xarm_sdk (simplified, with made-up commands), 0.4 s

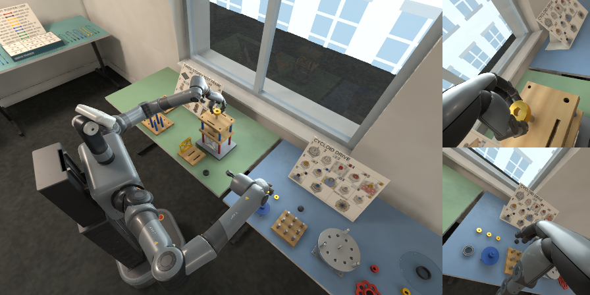R 539 -360 305, 0 0 -100, 100 0 0, 96, tips 17 -13 122, 29 106 123, 6 107 125, -18 107 121. L 671 183 311, 1 0 -100, -97 23 -1, 38, tips 16 -18 124, 26 -72 125, 6 -72 124, -14 -43 57. Base. Camera 140 -670 1207, 35 52 -78, 85 -52 3
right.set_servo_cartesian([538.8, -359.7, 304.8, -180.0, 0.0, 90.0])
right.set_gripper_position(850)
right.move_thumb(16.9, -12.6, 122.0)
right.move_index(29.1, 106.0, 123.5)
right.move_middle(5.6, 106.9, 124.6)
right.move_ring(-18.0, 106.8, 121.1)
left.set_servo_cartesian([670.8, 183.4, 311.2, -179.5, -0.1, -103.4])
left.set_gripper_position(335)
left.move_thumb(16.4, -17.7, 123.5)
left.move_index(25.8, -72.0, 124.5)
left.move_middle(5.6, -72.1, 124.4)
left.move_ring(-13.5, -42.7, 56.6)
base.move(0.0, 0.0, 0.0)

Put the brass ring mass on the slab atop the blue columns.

right.set_servo_cartesian([538.7, -360.0, 304.6, -180.0, 0.0, 90.0])
left.set_servo_cartesian([667.5, 181.1, 310.0, -179.4, -0.2, -103.5])
left.set_gripper_position(203)
left.move_thumb(19.3, -43.6, 117.5)
left.move_index(24.8, -59.2, 121.7)
left.move_middle(5.6, -59.4, 120.5)
left.move_ring(-13.4, -42.8, 56.5)
base.move(0.0, 0.1, 0.0)
